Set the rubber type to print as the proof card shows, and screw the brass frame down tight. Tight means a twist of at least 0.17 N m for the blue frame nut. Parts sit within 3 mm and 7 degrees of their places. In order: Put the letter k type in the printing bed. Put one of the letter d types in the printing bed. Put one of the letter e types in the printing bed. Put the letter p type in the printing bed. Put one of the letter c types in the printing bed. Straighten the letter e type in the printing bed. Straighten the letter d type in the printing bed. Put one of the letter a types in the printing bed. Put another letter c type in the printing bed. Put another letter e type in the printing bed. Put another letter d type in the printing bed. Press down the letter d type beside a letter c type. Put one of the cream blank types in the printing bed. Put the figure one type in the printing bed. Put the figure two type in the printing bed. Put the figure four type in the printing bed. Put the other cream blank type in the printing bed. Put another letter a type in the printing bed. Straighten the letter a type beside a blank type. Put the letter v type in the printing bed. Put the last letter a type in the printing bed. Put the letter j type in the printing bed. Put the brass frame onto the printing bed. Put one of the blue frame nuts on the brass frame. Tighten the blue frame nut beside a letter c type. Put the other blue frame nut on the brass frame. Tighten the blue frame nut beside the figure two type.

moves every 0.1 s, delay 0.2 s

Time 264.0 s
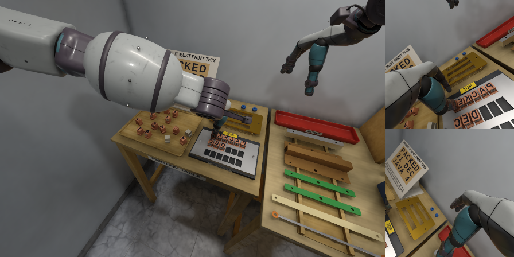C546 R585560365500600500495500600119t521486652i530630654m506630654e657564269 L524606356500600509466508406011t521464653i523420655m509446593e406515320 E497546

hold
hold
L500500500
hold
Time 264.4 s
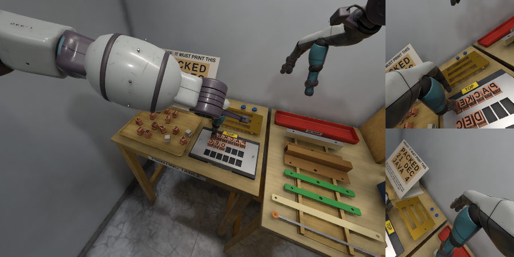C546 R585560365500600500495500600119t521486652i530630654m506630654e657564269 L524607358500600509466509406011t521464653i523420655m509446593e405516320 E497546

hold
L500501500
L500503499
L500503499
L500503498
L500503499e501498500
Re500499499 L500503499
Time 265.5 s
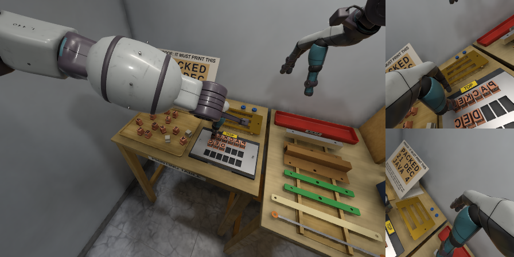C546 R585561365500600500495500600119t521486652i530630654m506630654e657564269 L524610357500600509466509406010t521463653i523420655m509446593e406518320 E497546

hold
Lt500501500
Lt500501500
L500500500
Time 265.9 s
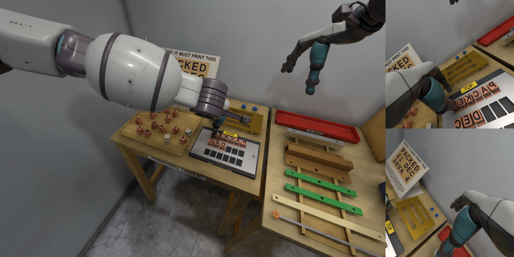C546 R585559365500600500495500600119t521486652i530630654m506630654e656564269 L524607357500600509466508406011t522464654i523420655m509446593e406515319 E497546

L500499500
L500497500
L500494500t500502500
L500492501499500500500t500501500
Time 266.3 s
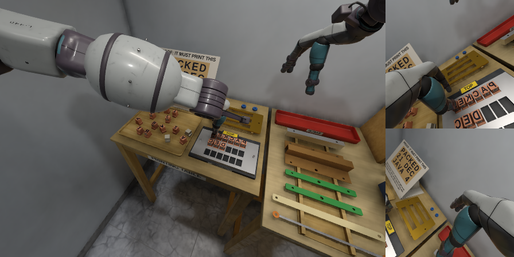C546 R585559365500600500495500600119t521486652i530630654m506630654e656564269 L524607357500600509466509406011t522464653i523420655m509446593e406515319 E497546

L500491501497500500500
L498492501495500500500t500499500
L496493500495499500500
L490496499496497500500t500501500i499498500e493494496
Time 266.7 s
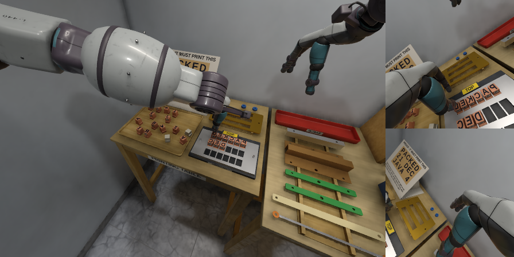C546 R585559365500600500495500600119t521486652i530630654m506630654e656564269 L524604357500600507466506406012t521465653i523420655m509446593e405514319 E497546

L482498499497495500500t500502500
L473499497497492499500
L465500495498490499500i500499500e476498488
L459500495499488500500
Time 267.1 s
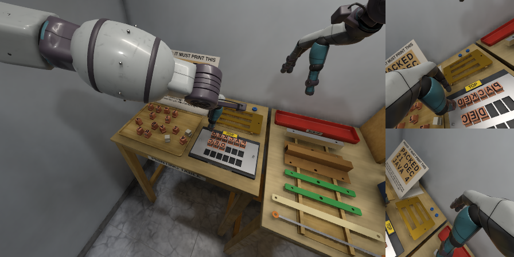C546 R585560365500600500495500600119t521486652i530630654m506630654e656564269 L517603356500600500473500404014t521466653i523418655m509446593e399513316 E497546

R500500500 L456499494500488501500
L453500493500487501500e470499482
L451499494500486501500
L453500494499486501500e471499480
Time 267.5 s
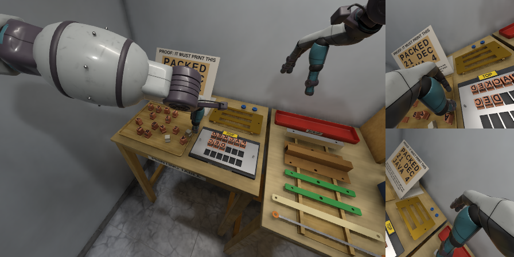C546 R585560365500600500495500600119t521486652i530630654m506630654e656564269 L501603354500600500488500401014t521466653i523417655m509446593e389513311 E497546

L457503495499488501500
L463506497500490501500e478502484
L470509498500491501500
L479511498500493501500
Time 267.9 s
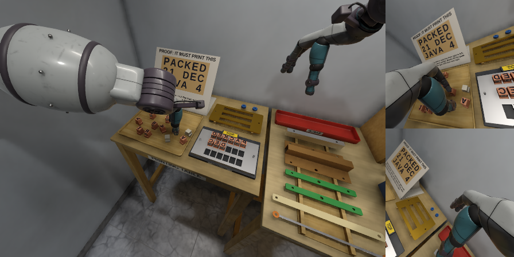C546 R585559365500600500495500600119t521486652i530630654m506630654e656564269 L482603352501600500507500400014t521466653i523417655m509446593e376512302 E497546

L487512498499496501500
L492509499500498501500
L497506500
L500503500500500500500
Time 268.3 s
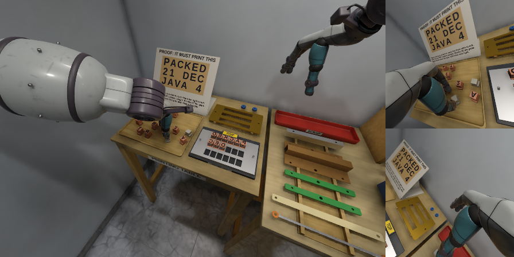C546 R585560365500600500495500600119t521486652i530630654m506630654e656564269 L474607351500600499515499401014t521466653i523417655m509446593e371516299 E497546

hold
hold
L500501501
L501503502
L501506501
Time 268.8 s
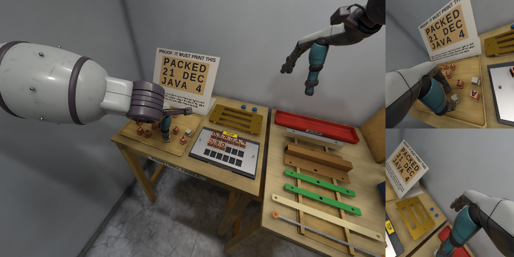C546 R585560365500600500495500600119t521486652i530630654m506630654e656564269 L473609351500600500515500401014t521466653i523417655m509446593e370517299 E497546

L500508500e502502502
L499510500
L500510500
L500510500
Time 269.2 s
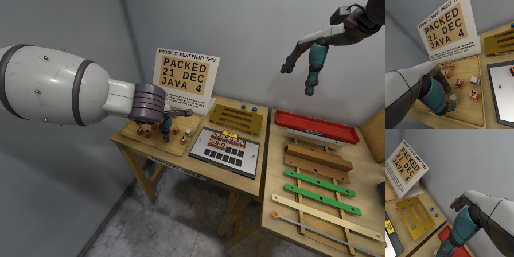C546 R585560365500600500495500600119t521486652i530630654m506630654e656564269 L473611352500600500515500401014t521466653i523417655m509446593e371518299 E497546

L500509500
L500508500
L500506501
hold
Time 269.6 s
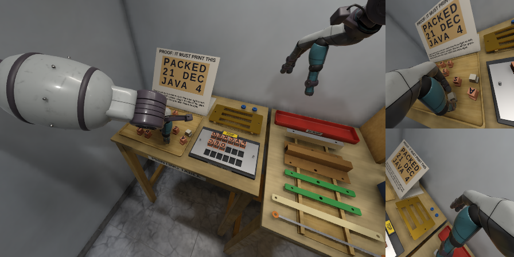C546 R585560365500600500495500600119t521486652i530630654m506630654e656565269 L473615352500600500515500401014t521466653i523417655m509446593e371520300 E497546

L500502500
Lt500498500i500501500
Lt500494500i500505500
hold
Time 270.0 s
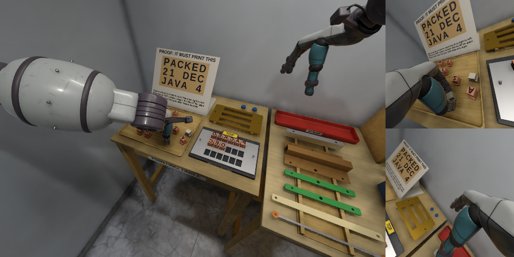C546 R585560365500600500495500600119t521486652i530630654m506630654e656564269 L473617352500600500515500401014t521466653i523417655m509446593e372521301 E497546

Lt500495500i501505500
Lt500498499i500502499
Lt500494498i501506498m500500498
Lm500500496
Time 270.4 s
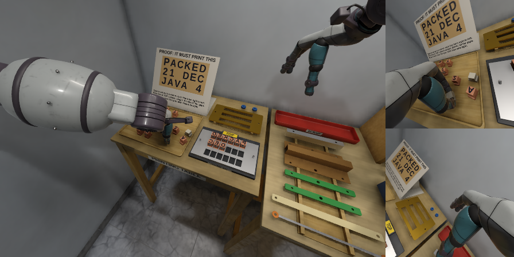C546 R585560365500600500495500600119t521486652i530630654m506630654e656564269 L473617352500600500515500401008t521462654i523421655m509446593e372522301 E497546

hold
Lm500500496
hold
Lt501496499
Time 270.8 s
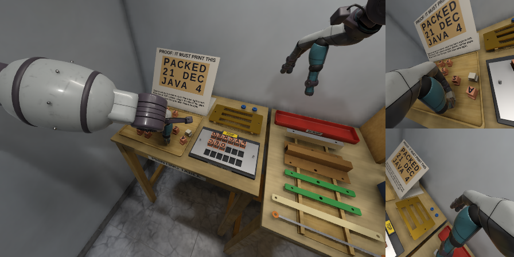C546 R585560365500600500495500600119t521486652i530630654m506630654e656564269 L473617352500600500515500401005t521460653i524423654m509446589e371522301 E497546

L500500500m500500499
L500497500
L500494499e501493499
Re501499500 L500491499t501494499i501505499m500500499
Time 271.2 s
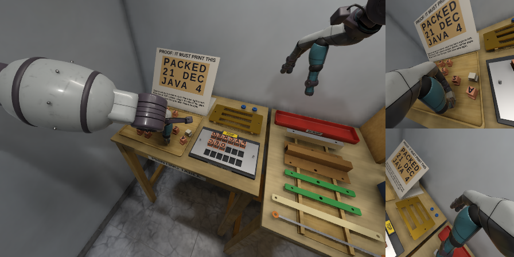C546 R585560365500600500495500600119t521486652i530630654m506630654e656564269 L473617352500600500515500401005t522460653i524423654m509446587e371522301 E497546

L500488500t501493499i501506499m500500498
L501484501t501492498i501507498m500500497
L501484499t501491498i501509498
L503483499t501490497i501510497m500500498
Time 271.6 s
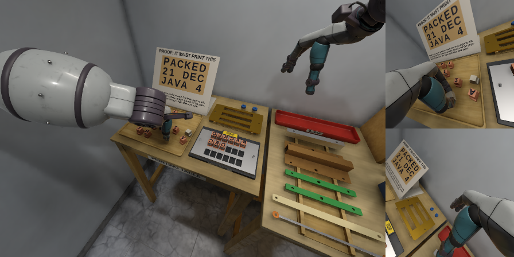C546 R585559365500600500495500600119t521486652i530630654m506630654e657564269 L473612352500600500515500401004t522459653i524423654m509445585e371518300 E497546

L508485498500501500500i501511497m500499498
L515487497500503500500t502488497i502512497m500499497
L521489495500505500500e513490508
L530491492500507500500t502487496i502513496m500500498
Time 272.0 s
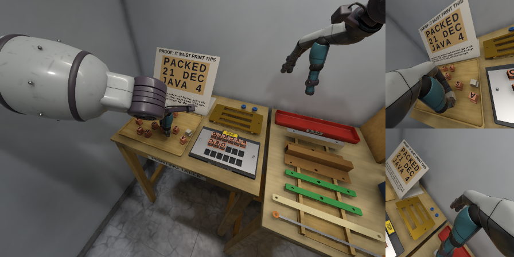C546 R585559365500600500495500600119t521486652i530630654m506630654e657564269 L476605351500600500514500401004t522459653i524424654m509445582e372515299 E497546

L537493490500509500500
L542497488500510500500e530496519
L545499488501510500500
L547499487502511499500e533498519
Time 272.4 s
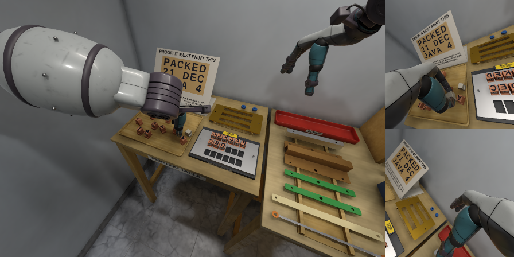C546 R585560365500600500495500600119t521486652i530630654m506630654e657564269 L489602347500600500503500400004t522459653i524425655m509445580e379512305 E497546

L547499487502511499500
L547500487502511499500e535499518
L547500487502510499500
L544500487502510499500e534501515
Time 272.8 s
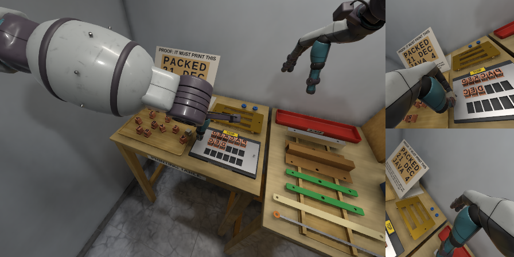C546 R585558365500600500495500600119t521486652i530630654m506630654e656563269 L509600341500600502488502401004t522459653i524425655m509445580e393510312 E497546

L540501488502509499500
L533503491502508499500e525503510
L525508493502506499500
L516509495502504498500
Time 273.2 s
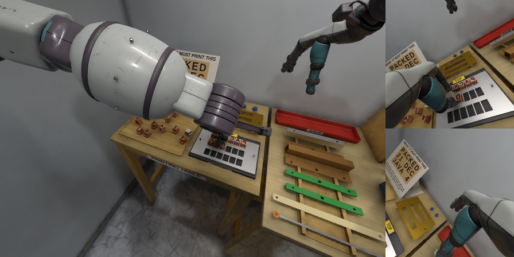C546 R585558365500600500495500600119t521486652i530630654m506630654e656563269 L529601336501600506473506404004t522459653i524425655m509445580e411510320 E497546

L510508497
L504506499501501499500
L501505500
hold
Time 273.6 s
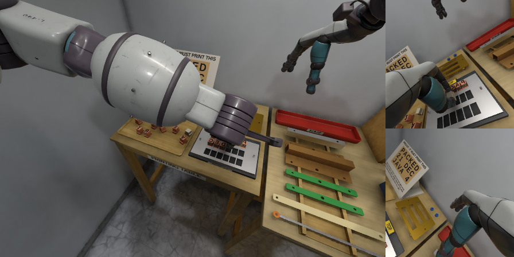C546 R585558365500600500495500600119t521486652i530630654m506630654e656563269 L534604335503600507469508405004t522459653i524425655m509445580e415513322 E497546

hold
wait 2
L500501501501500501500
L500502502502499502500
L501503501503499502500e509496502
